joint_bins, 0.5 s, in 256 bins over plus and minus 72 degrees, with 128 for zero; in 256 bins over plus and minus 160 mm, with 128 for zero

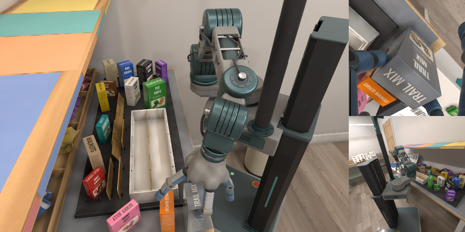R joints -32 -93 39 77 24 60 -25, 2 518 135, 15 13 -98, -63 78 1, 75, tips 0 -47 157, 98 0 156, 0 47 157, -98 0 155. Torso joints 591. Base. Camera -158 868 704, 42 -66 -62, -85 -53 -1

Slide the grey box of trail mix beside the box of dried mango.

128 128 128 128 128 128 128 151 128 114 129 140 128 121 128 146 130 117 128 122 128 128 128 128
